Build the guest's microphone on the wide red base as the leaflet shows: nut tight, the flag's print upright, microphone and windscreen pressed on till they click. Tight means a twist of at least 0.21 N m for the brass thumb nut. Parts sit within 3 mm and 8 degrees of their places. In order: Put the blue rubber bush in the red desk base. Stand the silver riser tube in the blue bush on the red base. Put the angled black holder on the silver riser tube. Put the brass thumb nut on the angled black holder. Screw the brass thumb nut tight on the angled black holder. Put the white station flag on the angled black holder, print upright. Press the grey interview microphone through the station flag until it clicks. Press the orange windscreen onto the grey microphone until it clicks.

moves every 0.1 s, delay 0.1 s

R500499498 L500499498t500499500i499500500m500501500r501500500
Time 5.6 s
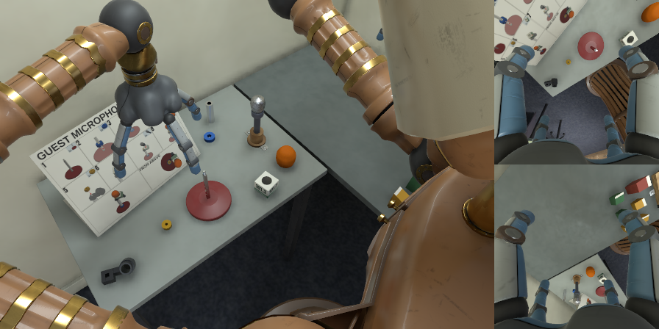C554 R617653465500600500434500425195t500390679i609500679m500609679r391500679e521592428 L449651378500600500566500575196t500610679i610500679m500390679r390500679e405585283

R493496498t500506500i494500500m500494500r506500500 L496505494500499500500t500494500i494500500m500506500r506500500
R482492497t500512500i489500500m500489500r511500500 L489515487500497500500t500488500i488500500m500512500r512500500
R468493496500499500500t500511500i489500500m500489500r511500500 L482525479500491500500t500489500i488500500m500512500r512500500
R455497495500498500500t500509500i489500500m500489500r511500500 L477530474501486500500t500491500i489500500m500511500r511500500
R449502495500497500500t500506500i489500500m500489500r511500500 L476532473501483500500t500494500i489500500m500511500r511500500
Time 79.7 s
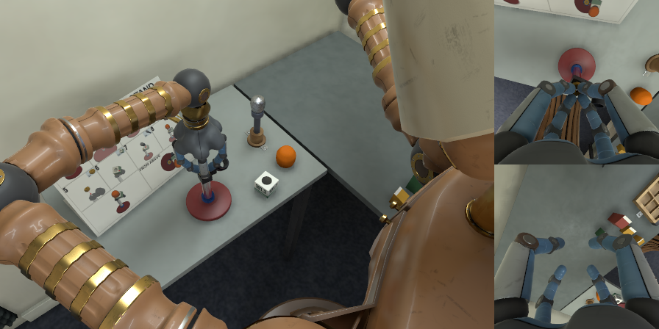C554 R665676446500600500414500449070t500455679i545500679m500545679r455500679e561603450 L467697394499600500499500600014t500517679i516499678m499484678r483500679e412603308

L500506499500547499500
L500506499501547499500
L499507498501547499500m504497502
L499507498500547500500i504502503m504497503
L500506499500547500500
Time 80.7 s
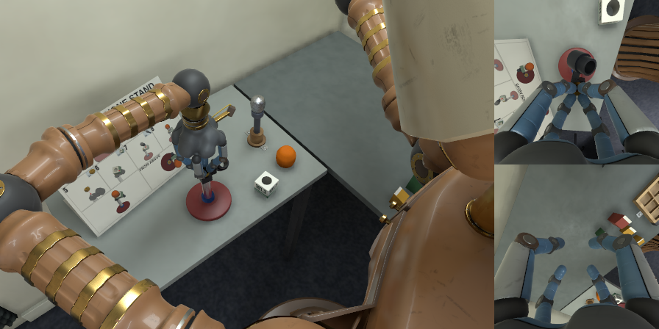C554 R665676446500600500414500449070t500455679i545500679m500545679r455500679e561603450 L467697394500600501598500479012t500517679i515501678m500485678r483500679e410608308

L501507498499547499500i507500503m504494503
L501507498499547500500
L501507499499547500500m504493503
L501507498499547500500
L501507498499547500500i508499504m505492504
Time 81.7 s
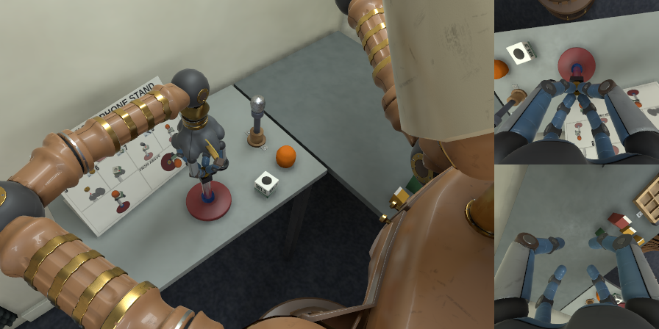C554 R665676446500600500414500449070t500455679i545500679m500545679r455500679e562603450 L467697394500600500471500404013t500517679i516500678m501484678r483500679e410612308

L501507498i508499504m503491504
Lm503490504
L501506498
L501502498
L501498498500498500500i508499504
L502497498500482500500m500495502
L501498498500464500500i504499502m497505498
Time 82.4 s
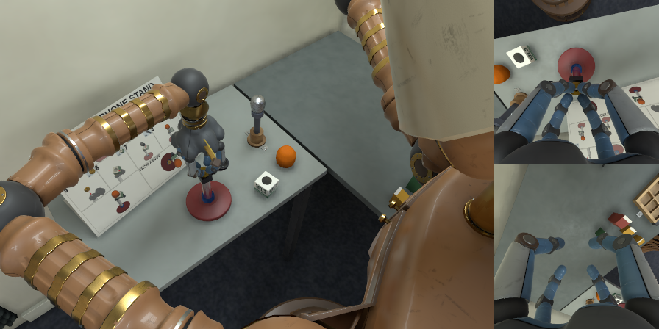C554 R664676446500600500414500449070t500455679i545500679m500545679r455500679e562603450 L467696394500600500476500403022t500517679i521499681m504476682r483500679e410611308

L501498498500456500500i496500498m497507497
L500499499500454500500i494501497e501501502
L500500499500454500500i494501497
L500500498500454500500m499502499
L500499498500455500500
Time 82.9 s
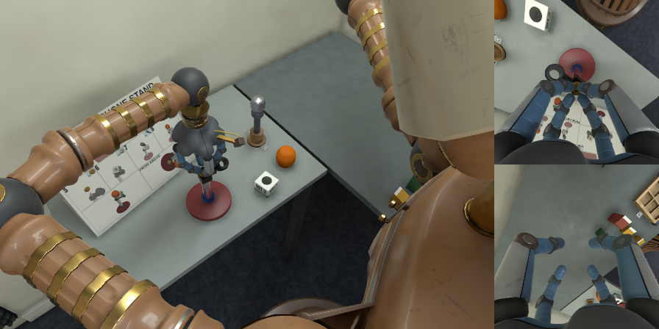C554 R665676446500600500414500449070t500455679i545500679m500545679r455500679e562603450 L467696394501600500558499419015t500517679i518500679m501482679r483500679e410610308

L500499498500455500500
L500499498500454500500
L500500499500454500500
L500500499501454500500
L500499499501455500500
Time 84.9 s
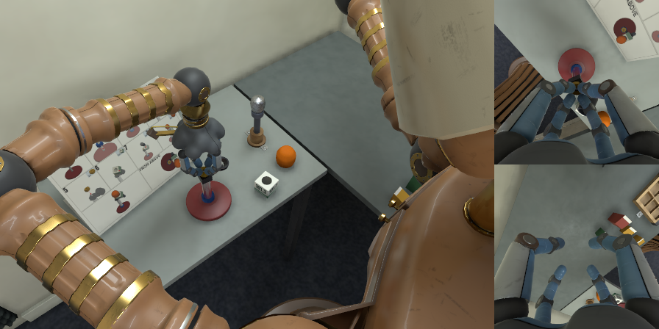C554 R665676446500600500414500449070t500455679i545500679m500545679r455500679e562603450 L467696394499600500409499542014t500517679i517500679m500483679r483500679e414594309

L500502499500465500500
L501506499500484499500
L500507498500507500500
L499507498500530500500
L499506499500543500500m501499501
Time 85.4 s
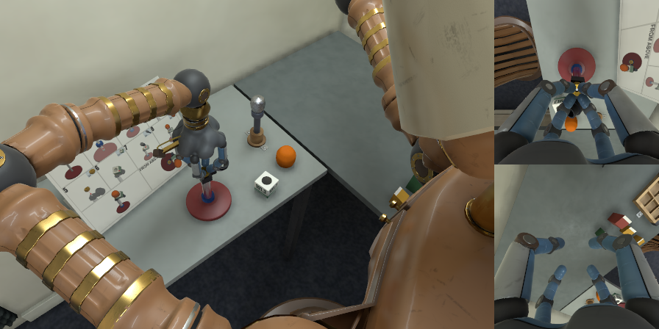C554 R665676446500600500414500449070t500455679i545500679m500545679r455500679e562603450 L467697394499600500403499523013t500517679i516501678m498484678r483500679e414594310

L499506499500547500500
L499506499501547500500i501499502m503498502
L499506499501547500500
L500506499501547500500i502500502m504498502
L500507499501547500500
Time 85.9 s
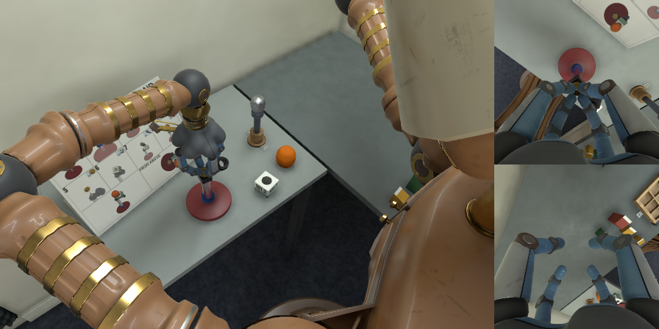C554 R665676446500600500414500449070t500455679i545500679m500545679r455500679e561603450 L467697394500600500456500590013t500517679i516499678m498484678r483500679e413599309

L500507499500547500500m504498502
L500507499500547500500
L500507499501547499500i502501502m504497502
L499507499501547499500m504497502
L499507499501547499500
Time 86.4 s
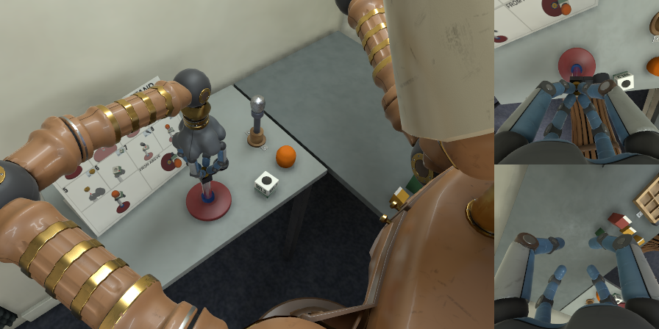C554 R665676446500600500414500449070t500455679i545500679m500545679r455500679e561603450 L467697394500600500542500591014t500517679i516500679m499484679r483500679e412603309

L500507499500547499500i503501502m505497502
L500507498500547500500
L500507498500547499500i504501501
L500507498500547499500i505500502
L500507498500547499500m505496502
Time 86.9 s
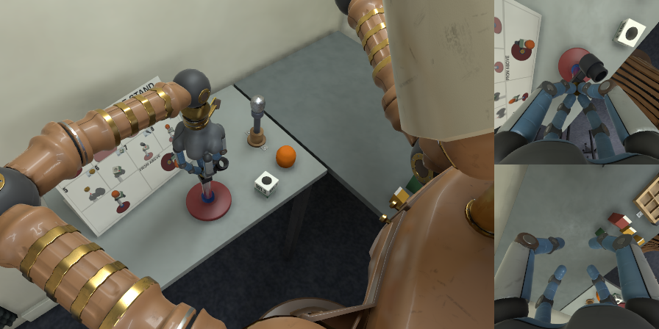C554 R665676446500600500414500449070t500455679i545500679m500545679r455500679e561603450 L467697394500600500597500524013t500517679i515501678m500484678r483500679e411606308

L501507499500547499500
L501507499500547499500i505499502
L501507499499547499500m505495502
L501507498499547500500
L501506498499547500500i506498503m505494503
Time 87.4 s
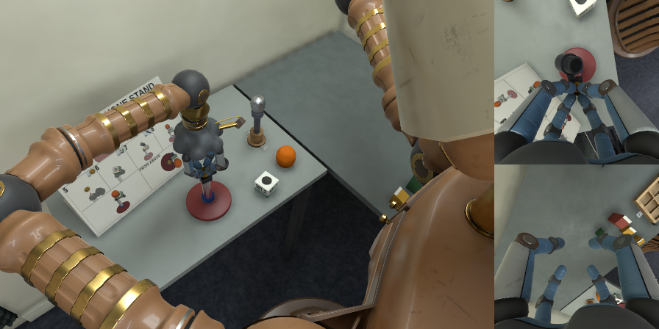C554 R665676446500600500414500449070t500455679i545500679m500545679r455500679e562603450 L467697394500600500579500439013t500517679i516501678m500485678r483500679e410608308

L500506498499547499500
L500506498499547499500
L501506498500547500500i506498504
L501506498500547500500m505494504
L501506498499544500500
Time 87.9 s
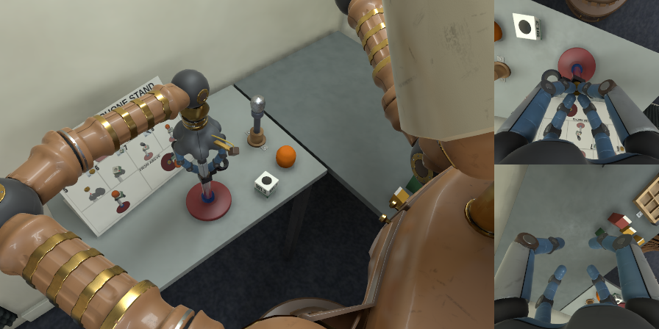C554 R665676446500600500414500449070t500455679i545500679m500545679r455500679e562603450 L467697394500600501493501400013t500517679i516501678m500484678r483500679e410611307

L500506499499527500500i506498504
L501507498499510501500m504493503
Li506497503
hold
L500506498
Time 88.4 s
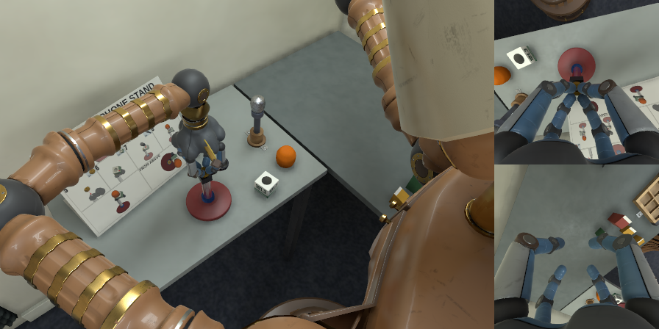C554 R665676446500600500414500449070t500455679i545500679m500545679r455500679e562603450 L467697394500600500470500405013t500517679i516500678m500484678r483500679e410611308

L500502498i507497504m504492504
L500498498500497500500i507497504
L501497499500480500500
L501498499500463500500i503499501m498503498
L501499498500455500500i497502498m496506497
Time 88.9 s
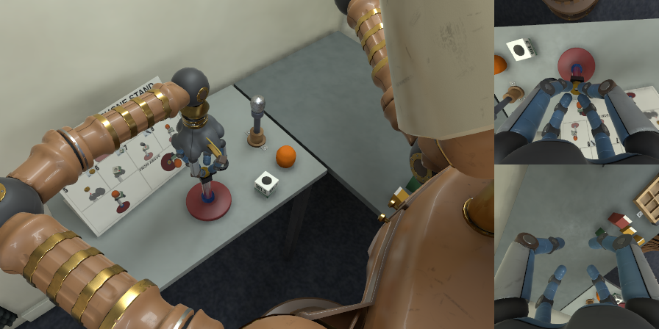C554 R665676446500600500414500449070t500455679i545500679m500545679r455500679e562603450 L467696394500600499500499400020t500517679i522498682m504477682r483500679e410610308

L500499497500453500500i495502497
L500499498500453500500
L500500499500454500500
L500500499501454500500
L500499498501453500500
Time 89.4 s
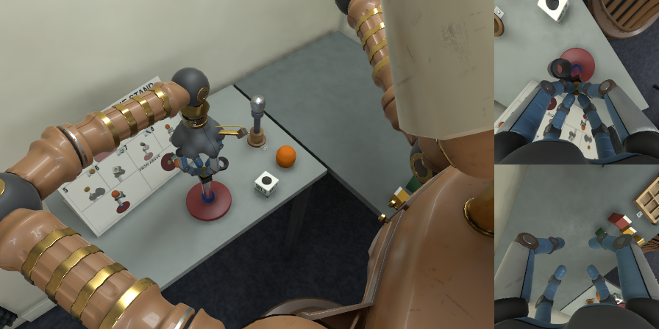C554 R665676446500600500414500449070t500455679i545500679m500545679r455500679e562603450 L467696394500600500579500439015t500517679i518499679m500483679r483500679e411607308

L500499498500453500500
L500499498500454500500
L500499499500454500500
L500500499500457500500
L500504498501473500500
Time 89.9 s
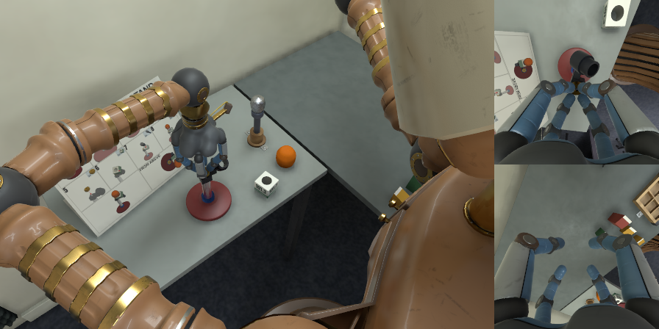C554 R665676446500600500414500449070t500455679i545500679m500545679r455500679e562603450 L467696394500600500597500523015t500517679i518499679m500483679r483500679e411604308

L500508498501495500500
L500507499500520500500
L499506500500539500500
L499506500500546500500i499502499r498500501
L499506499501548500500r497499502
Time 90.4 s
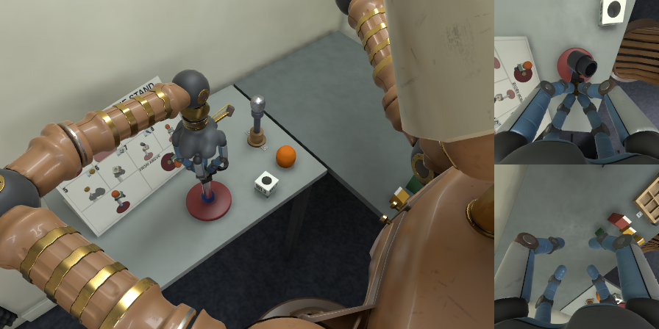C554 R665676446500600500414500449070t500455679i545500679m500545679r455500679e561603450 L467697394500600499599500483014t500517679i518499679m500483679r485502677e411606308

L500507499501548500500
L501507499500548500500i498502500r497497503
L501507499500548500500r496497503
L501508499500548499500r496497504
L501509499500548499500i498503500r496496504
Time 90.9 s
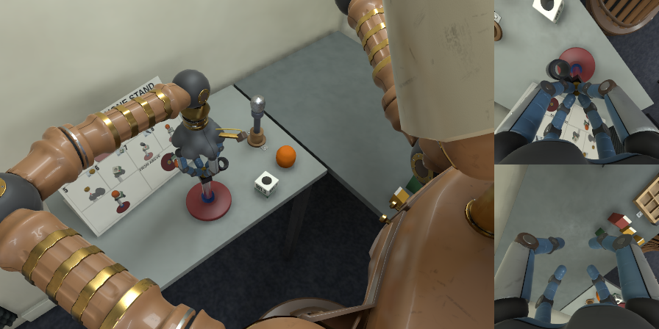C554 R665676446500600500414500449070t500455679i545500679m500545679r455500679e561603450 L467697394500600499547500412014t500517679i517499679m500483679r485502677e411608308

L501509499500548499500r495495504
L501510498500548499500i498503499
L501511498500545499500r494494504
L500510498500528500500i499504500
L500509498500510500500i499505500r496494503
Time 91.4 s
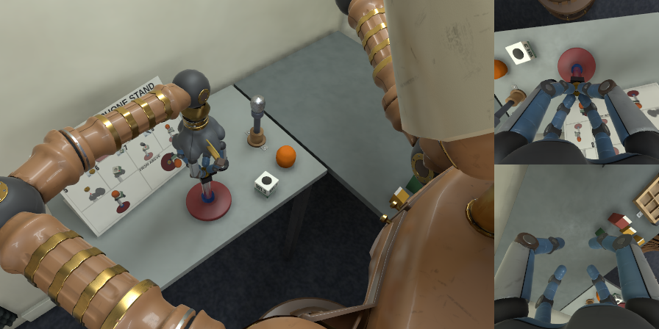C554 R665676446500600500414500449070t500455679i545500679m500545679r455500679e562603450 L467697394500600500472500404014t500517679i516498679m500483679r484503679e410610308

Li499506500r496493503
Lr496492503
Li499507500
L500502497r495491502
L500496497500498499500t500501501i499508500
L500496499500481499500r495493501
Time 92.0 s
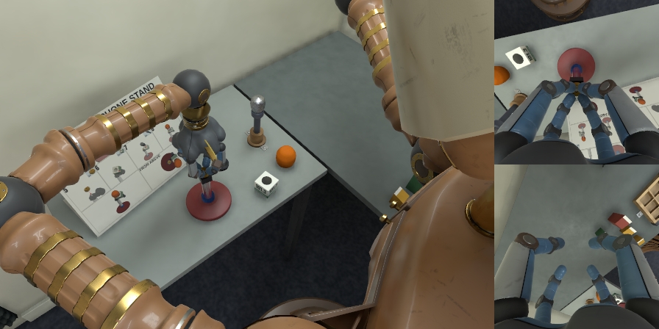C554 R664676446500600500414500449070t500455679i545500679m500545679r455500679e561603450 L467697394500600500472500404014t500517679i517504679m500483679r481495680e410610308

L500497499500463500500r500501500
L501498498500455500500t500499500i500497500r503505499
L501499498500454500500i501495500r504506498
L500499498500454500500
L500499498501453500500
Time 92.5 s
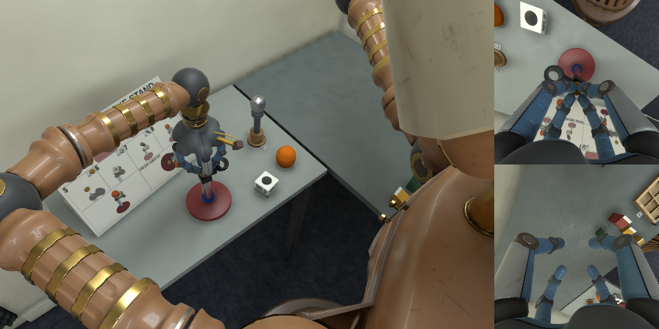C554 R665676446500600500414500449070t500455679i545500679m500545679r455500679e562603450 L467696394500600499552499414014t500516679i516501679m500483679r483500679e411607308

L500499498501453500500
L500500499500454500500
L500500499500454500500
L500499499500453500500
L500499498500453500500
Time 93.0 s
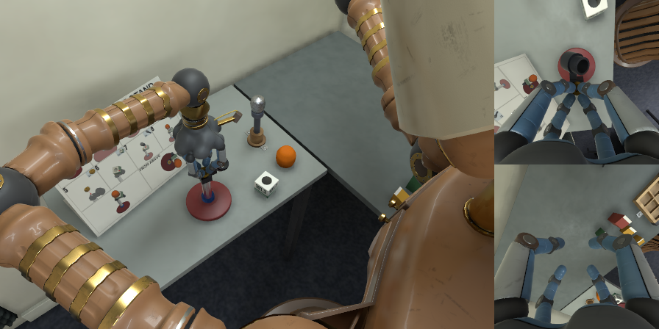C554 R665676446500600500414500449070t500455679i545500679m500545679r455500679e562603450 L467696394500600500599500489014t500516679i517500679m500483679r483500679e411604308

L500499498501454500500
L500499498501454500500
L500499498500453500500e502499503
L500499499500453500500
L500500499500454500500
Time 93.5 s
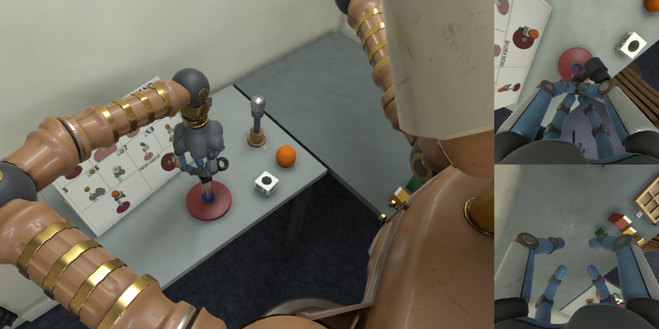C554 R665676446500600500414500449070t500455679i545500679m500545679r455500679e562603450 L467696394500600500569500572014t500516679i517500679m500483679r483500679e412601308

L500500498500454500500
L501499498501453500500
L501499498501453500500
L500499499500454500500
L500499499500454500500
